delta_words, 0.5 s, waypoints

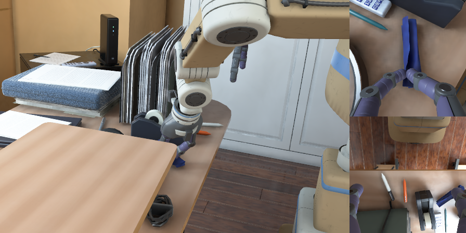R 184 271 1098, 0 100 0, -29 0 -96, 126, tips 0 -74 146, 0 74 147. L 28 442 927, -11 86 49, 92 -11 39, 0, tips 0 5 147, 0 -9 149. Camera 1222, 2 35 94, 100 -7 0

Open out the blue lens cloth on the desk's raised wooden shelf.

R right 0 tipaway 0 L left 16 up 148 near 22 tipnear 3 ccw 25 tipleft 4t500494498i500509496
